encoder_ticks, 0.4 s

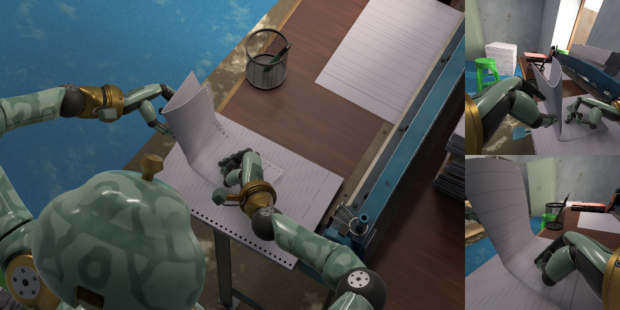R joints 81 10 66 87 9 29 -34, 437 128 30, -3 73 -68, 99 10 6, 0, tips 18 37 67, 15 39 104, 5 36 62. L joints 130 66 17 98 25 -26 -50, 435 215 111, 2 -82 -57, -100 -2 0, 20, tips 12 -17 104, 13 -62 105, 5 -36 62. Torso joints 658. Camera -34 -206 1309, 35 23 -91, 54 -84 -1
2968,2157,2801,3038,2150,2383,1664,0,18,37,67,15,39,104,5,36,62,3528,2802,2241,3158,2335,1750,1474,20,12,-17,104,13,-62,105,5,-36,62,658

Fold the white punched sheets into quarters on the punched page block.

2964,2153,2799,3029,2150,2379,1664,0,19,38,68,13,48,106,5,36,62,3510,2775,2273,3189,2346,1779,1470,20,13,-16,104,13,-62,105,5,-36,62,658
